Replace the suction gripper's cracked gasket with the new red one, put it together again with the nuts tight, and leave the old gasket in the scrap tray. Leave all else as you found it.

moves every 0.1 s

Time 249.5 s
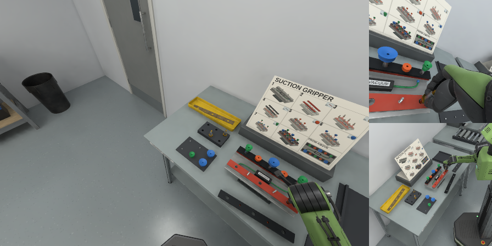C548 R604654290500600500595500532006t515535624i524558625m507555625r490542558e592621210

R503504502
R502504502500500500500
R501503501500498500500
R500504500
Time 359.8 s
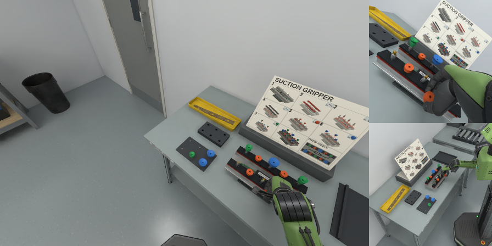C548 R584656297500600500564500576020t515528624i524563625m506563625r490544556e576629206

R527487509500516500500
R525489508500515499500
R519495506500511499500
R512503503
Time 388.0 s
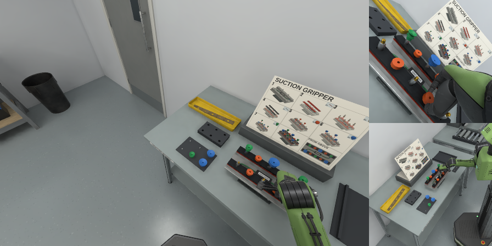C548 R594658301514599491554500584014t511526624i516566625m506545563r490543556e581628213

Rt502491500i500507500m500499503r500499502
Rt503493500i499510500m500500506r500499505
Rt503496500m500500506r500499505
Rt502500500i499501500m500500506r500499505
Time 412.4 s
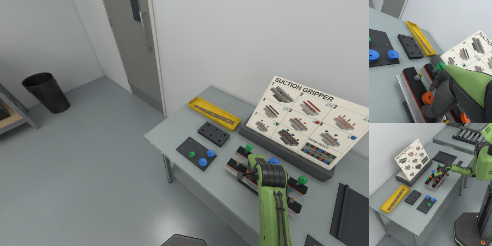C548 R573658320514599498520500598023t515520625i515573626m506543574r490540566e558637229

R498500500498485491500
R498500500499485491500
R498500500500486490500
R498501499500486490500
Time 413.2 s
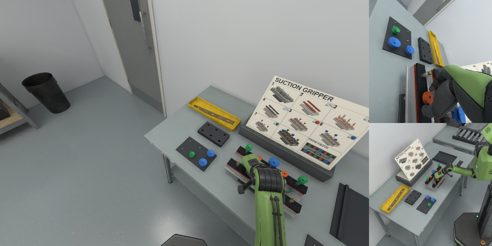C548 R572658320536593505487500599023t515520625i515573626m506543574r490540566e555638226

R500499500500500500500
hold
Rt500504500i500494500
Rt500505500
Rt500505500i500493500
Rt500505500i500493500
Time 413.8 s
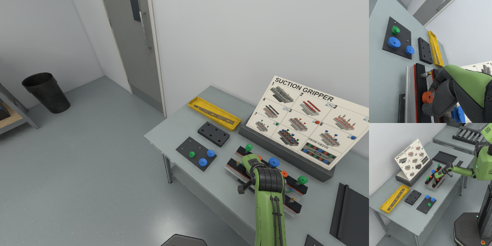C548 R572658320536593505487500599015t515525624i515568626m506543574r490540566e555638226

Rt500504500i500493500
Rt500505500i500498499
Rt501517495i503480493m500500499r500500499
R500501500t504534486i507464483m500500497r500500497
Rt506546474i510454471
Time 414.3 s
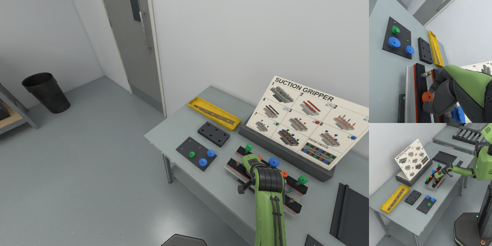C548 R572658320536593505487500599010t515528624i515564626m506543573r490540565e555638226

R499500500i510455472m500500497r500500497
Rt507546474i510454471m500500497r500500497
Rt507544475m500500497
Rt507543476i511452471m500500497r500500497
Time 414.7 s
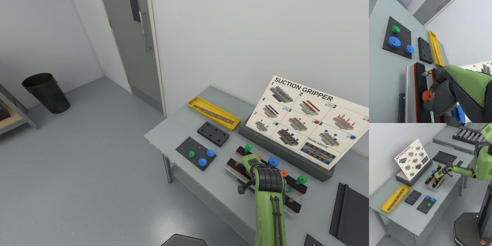C548 R572658320536593505487500599008t515531623i515565625m506544569r490540561e554638227

hold
R498499502500504503500m500500497r500501497
R499499502500508506500
R499499502500511508500m500500497r500501498
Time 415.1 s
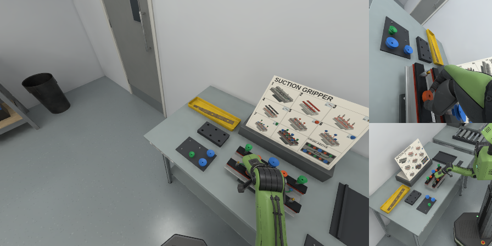C548 R572658320532595503492500600008t514531623i515565625m506544566r490541558e555638227

R500498502500511508500
R500498502500511507500
R500499502500510507500m500501499r500501499
R499499502500508506500
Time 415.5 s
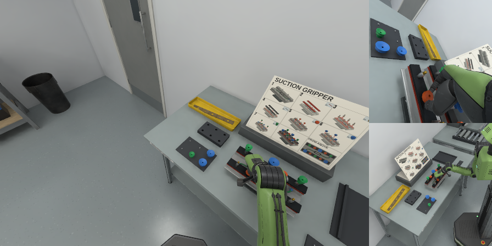C548 R573659320522597499507500600007t512531623i515564625m506544564r490542556e557637229

R499498502500507504500
R500498502500506504500
R500498502501506504500
R499498502501506503500
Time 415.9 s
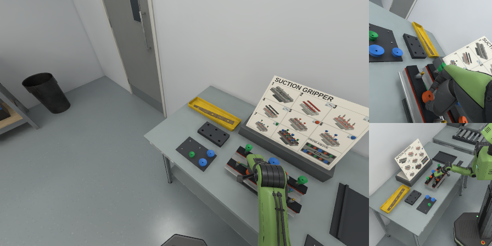C548 R573659320517599497516500599008t510532623i515564625m506545563r490542556e558637229

R500498502501505503500t513542476i511454472m500501499r500501500
R500499502500505503500
R500498501500506504500
R499498501501506504500
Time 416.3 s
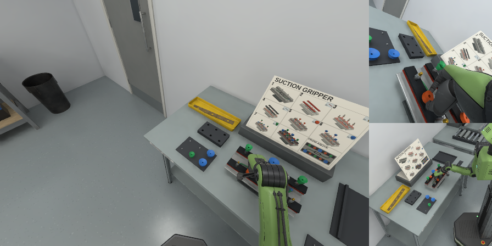C548 R573659320512599497523500597008t510532623i515564625m506545562r490543556e558637230

R499499501501506503500
R500498501501506503500t515542476
R500498501501506503500
R500499501501506504500
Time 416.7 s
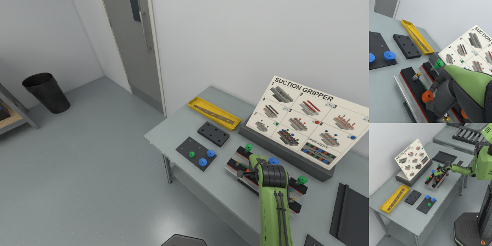C548 R573659320507600498530500595007t509532623i515564625m506545562r490543556e559637229

R499499501501506504500
R499499501501506504500t517542476i511455473
R499499501501506503500
R500499501501506503500
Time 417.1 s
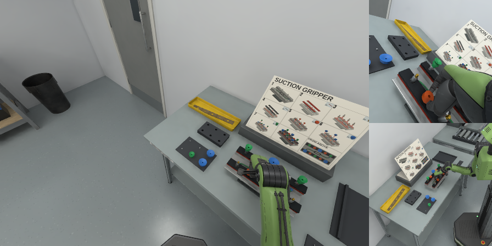C548 R573659320502600499537500593007t508532623i515564625m506545562r490543556e559637229

R500499501502506503500
R499499501502506504500t519542475
R499499501502507504500
R499499501501507504500
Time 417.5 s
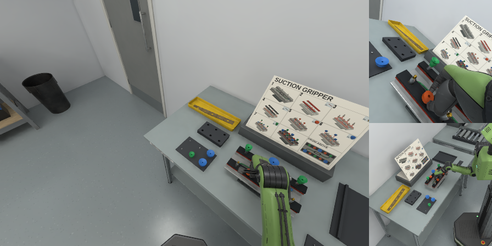C548 R573659320498600501544500590007t508533622i515564625m506545562r490543556e560637228

R499499501502506503500
R499499501502506503500
R499499501502506503500t521542475i511455474
R499499501501505503500
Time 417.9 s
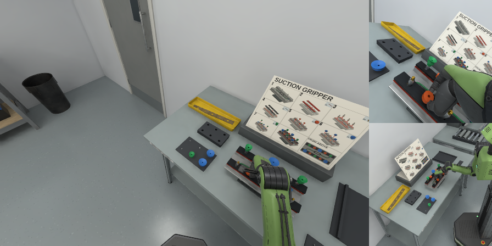C548 R573659320494600504550500586006t508533622i515564625m506545562r490543556e560637228

R499499501
hold
hold
R498500501500500500500
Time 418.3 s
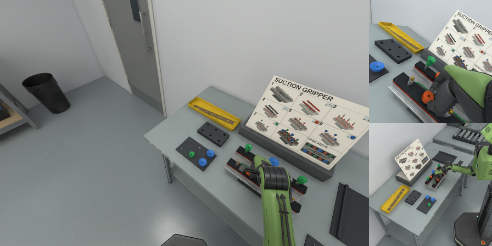C548 R573659320493600504552500586006t508533622i515564625m506545562r490543556e560637227

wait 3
Rt515527489i506470488
Rt503505499i501494499
Rt500499500i500501500
Rt501498500i500503500
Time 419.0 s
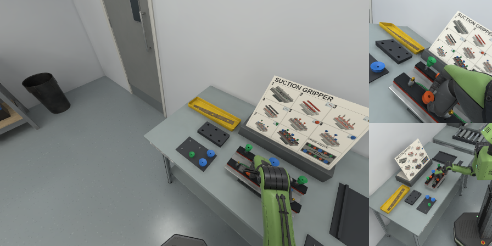C548 R573658320493600505551500586009t506531623i515565626m506545562r490543556e561637227

Rt502498500i500503500
R500500500t504492501i500506500m500500502r500499502
Rt507489501i500508500m500498506r500499505
Rt508490501i500505500m500498507r500497506
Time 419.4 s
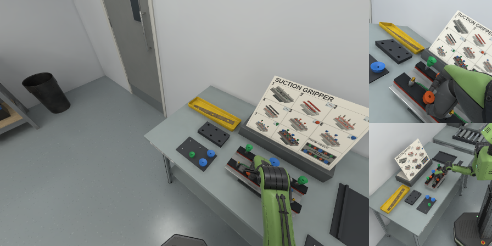C548 R573658320493600505552500586019t509524623i515572625m506545565r490542558e561637227

Rt505496501i500501500m500498508r500498506
Rt503500501m500500506r500499505
hold
Rr500500502
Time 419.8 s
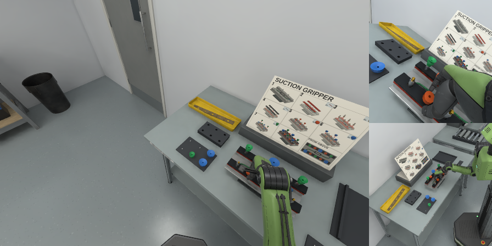C548 R573658320493600504552500585023t515520624i515573625m506543573r490540565e561637227

Rt500501500m500500501
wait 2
R500499501498494497500
R499499502497489493500
R498499502496485491500
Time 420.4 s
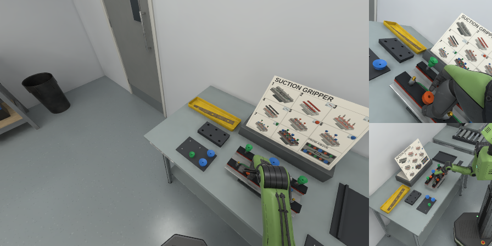C548 R573658320497600502545500589023t515521624i515573625m506543574r490540566e560637228

R497499501496485491500
R497499501497485491500
R498500501498485491500
R498500500498484490500
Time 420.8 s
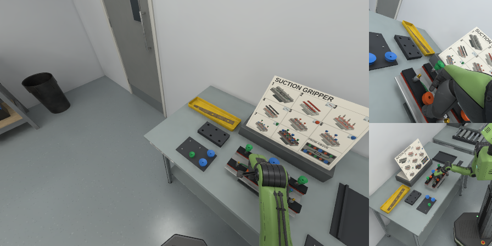C548 R573658320510599498525499597022t515521624i515573625m506543574r490540566e559637229

R498501500498484490500
R498500500499485490500
R498500500499485490500
R497500499500485490500
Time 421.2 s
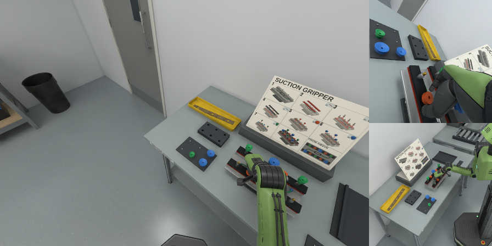C548 R573658320525597500503499600022t515521624i515573625m506543574r490540566e557638228

R497501499501486490500
R498501499501486490500
R498501499502486489500
R498501499502486489500
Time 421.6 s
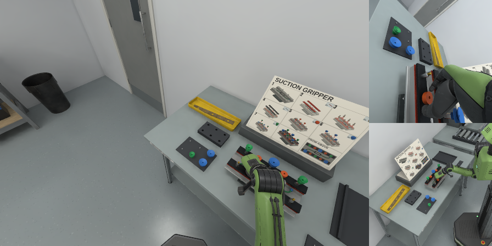C548 R572658320539592508482499598022t515521624i515573625m506543574r490540566e554638225

R498501499503486488500
R498500499504487488500
R498501498504487488500
R498501498505488488500
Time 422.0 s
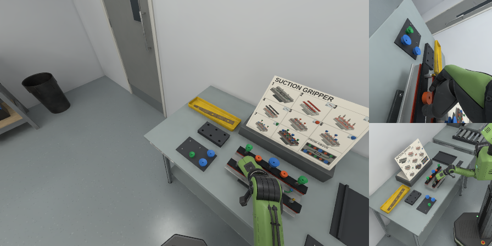C548 R572658320551583521463499593022t515521624i515573625m506543574r490540566e552638219

R498502498505489488500
R498501498505491490500
R499501499504493492500
R499501499
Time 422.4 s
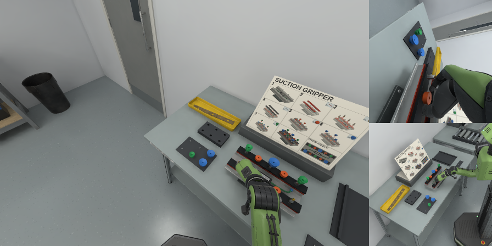C548 R572658320559574534451500587022t515521624i515573625m506543574r490540566e550637213

hold
R500500500500500500500
hold
R500500500t500504500i500495500
Rt500505500
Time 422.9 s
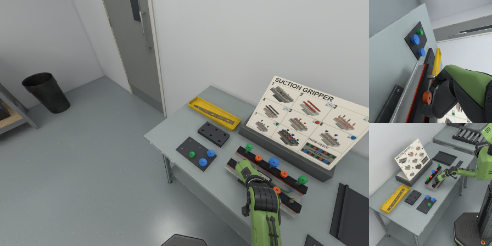C548 R572658320559573535450500587021t515521624i515572626m506543574r490540566e550637213

Rt500505500i500494500
Rt500505500i500494500
Rt500499500i500494500
Rt500499500i500494500
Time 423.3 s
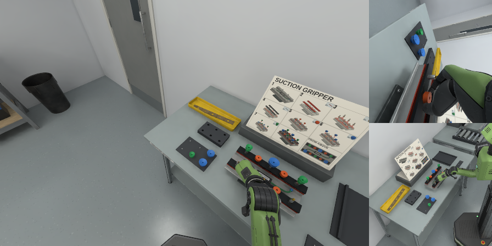C548 R572658320559573535450500587014t515525625i515565626m507543574r490540566e550637213

Rt500502500i500498500
Rt502521494i503481493m500500499r500500499
Rt504538485i507466483m500500497r500500497
Rt506548475i510456472
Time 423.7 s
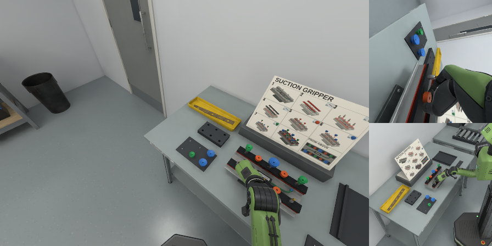C548 R572658320559573534450500587011t515527624i515562625m507543573r490540564e550637213

Ri510457472m500500497r500500497
Ri510456471m500500497r500500497
Rm500500497
Rm500500497r500500497
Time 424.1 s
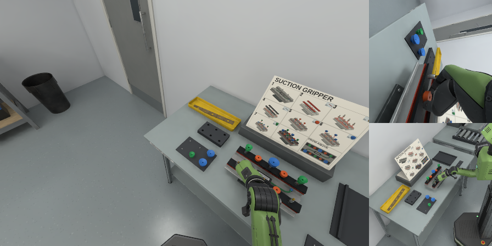C548 R572658320559573534450500587009t516529624i515564625m507543569r490540561e550637213

hold
R498500501500500500500m500500497r500501497
R499499502497504505500
R500499502495508509500m500500497r500501498
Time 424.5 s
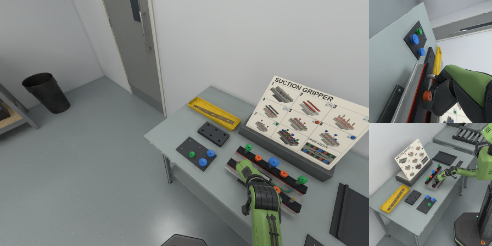C548 R572658320557576530454500589009t515530624i515564625m507544565r490541557e550637214

R500499503494510511500
R500499502495511511500m500501498r500501499
R501499502496511511500
R501499502496510509500
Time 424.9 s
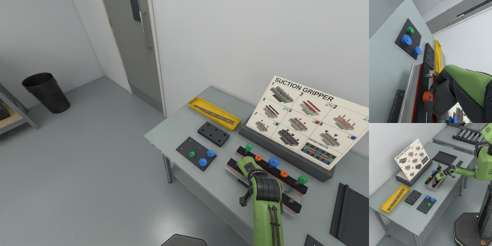C548 R572658320548586517467499594009t513529624i516563624m507544563r490542556e552638220

R501499502497508507500
R501499501498507506500
R501499501498506505500t510545475i510456473r500501500
R502499501498505504500
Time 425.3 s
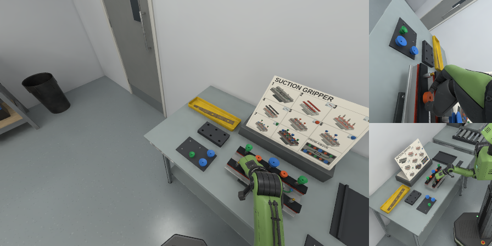C548 R572659320542590511476500597009t511529624i516563624m507545563r490543556e553638223

R502499501499505504500
R502499501499505504500
R502499500499504503500
Rt513545475i510457474
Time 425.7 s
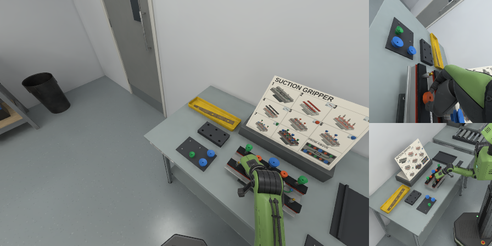C548 R572658320539592508482499598009t510529623i516562624m507545563r490543556e554638225

R501499500
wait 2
R502499500499502501500
R502499500499505503500
R502499500499506504500t514546475
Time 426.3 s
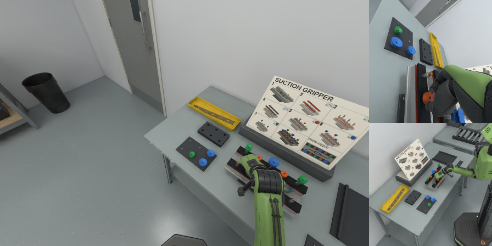C548 R572658320537593507484499599009t510529624i516562624m507544563r490543556e554638225

R502499500499506504500
R502499500499506504500
R502499500499506504500
R503499500499506504500t516546474i510457475m500501500
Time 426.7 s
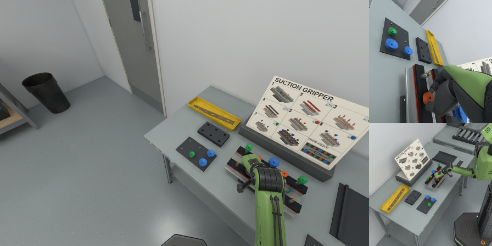C548 R572658320532595504492499600009t509529623i516562624m507544563r490543556e555638227

R503499500499506504500
R503499500499506504500
R503499500499506504500
R503499500499506503500t518546474i510458475
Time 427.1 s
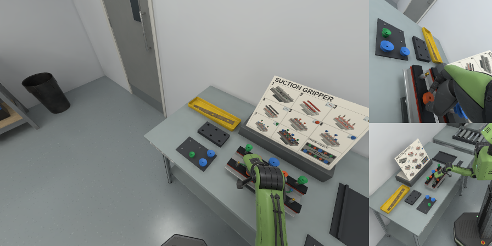C548 R572658320527596501499499600009t509529623i516562624m507545563r490543556e556638228

R503499500499506503500
R503500499500506504500
R503500499500506504500
R502500499500506504500
